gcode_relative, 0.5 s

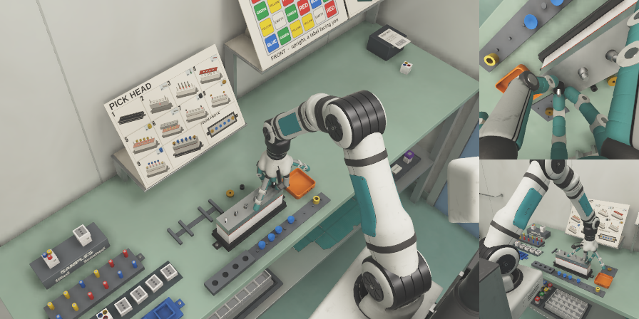R 531 -197 115, 0 0 -100, 99 -14 0, 14, tips 0 -15 147, 111 -36 130, 9 13 147, -9 12 147, -112 -36 129. Camera -5 597 1409, 41 -48 -78, -76 -65 0

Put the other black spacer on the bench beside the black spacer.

G91 G1 X0.5 Y-0.3 Z20.9 A0.0 B0.0 C0.0 S0.0
M100 (thumb) 0.0 8.2 -5.0
M100 (index) -11.7 3.5 10.4
M100 (middle) -3.5 -5.6 -4.3
M100 (ring) 5.3 -6.1 -4.9
M100 (little) 9.3 2.4 8.0
